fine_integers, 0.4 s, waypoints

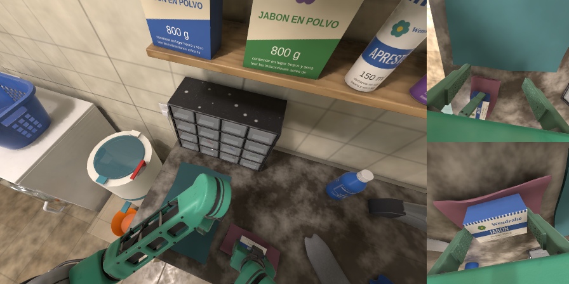R 337 -50 46, 34 7 -94, -20 98 0, 89. L 330 117 123, 0 0 -100, 98 18 0, 101. Base. Camera 253 44 750, 41 34 -85, 64 -77 0
33700,-4983,4649,-2737,27791,488,8934,33009,11724,12317,20086,24143,3,10092,0,0,0

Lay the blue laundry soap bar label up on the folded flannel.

33718,-4950,3326,-2763,27777,507,7465,33030,11734,12324,20085,24144,15,10092,-11,20,-1
